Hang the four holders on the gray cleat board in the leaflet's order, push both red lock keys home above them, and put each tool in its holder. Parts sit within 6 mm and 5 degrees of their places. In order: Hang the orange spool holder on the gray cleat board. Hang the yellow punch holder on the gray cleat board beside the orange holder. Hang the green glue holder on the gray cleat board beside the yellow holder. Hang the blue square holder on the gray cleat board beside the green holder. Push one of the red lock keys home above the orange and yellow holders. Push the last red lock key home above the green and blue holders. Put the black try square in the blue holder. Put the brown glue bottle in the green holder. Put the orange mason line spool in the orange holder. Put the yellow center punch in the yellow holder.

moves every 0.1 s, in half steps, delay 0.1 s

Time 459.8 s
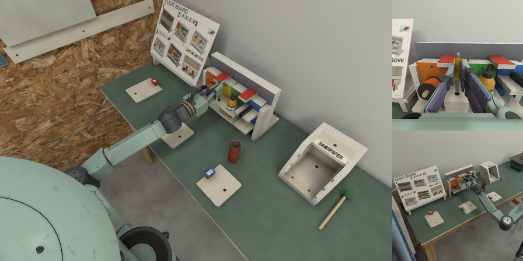C551 R515642421573499569569500427011e399658326

R505516507e511530505
R503516504e508530501
R502516502e504524498
R502518502e506526499
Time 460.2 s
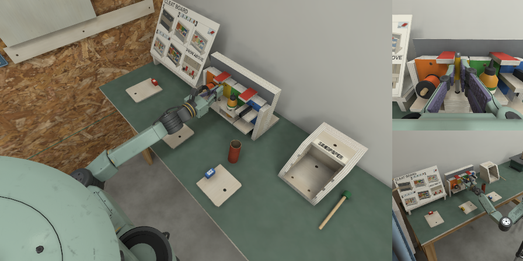C551 R516645422573499569569500427011e400663326

R500520500e504528497
R500520500e506528497
R500522500
R500526500
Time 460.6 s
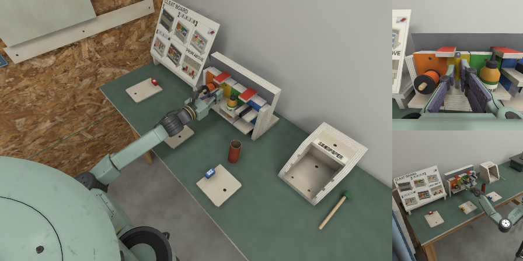C551 R516649422573499569569500427011e402669326

R500526500
R500520500
R500512500
hold
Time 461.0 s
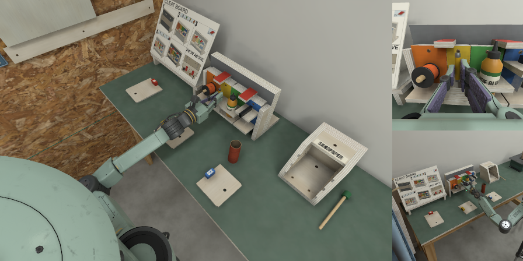C551 R516654422573499569569500427011e402673325

hold
hold
R500500500500500500514
R500500500500500500511
hold
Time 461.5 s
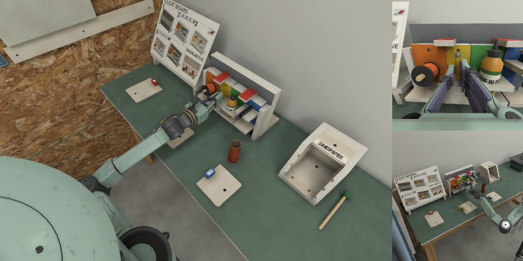C551 R516654422573499569569500427013e402673325

hold
R495500493
R486500486
R471500474
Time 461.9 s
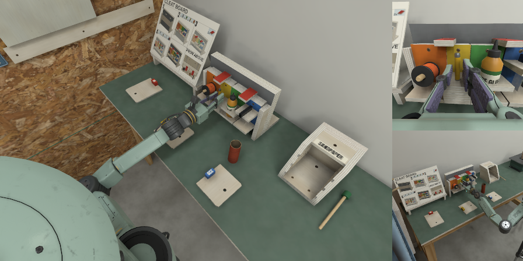C551 R516654421573499569569500427022e402673324

R458500461
R450490452500500500540
R446474449500502500540
R447456453500502500540
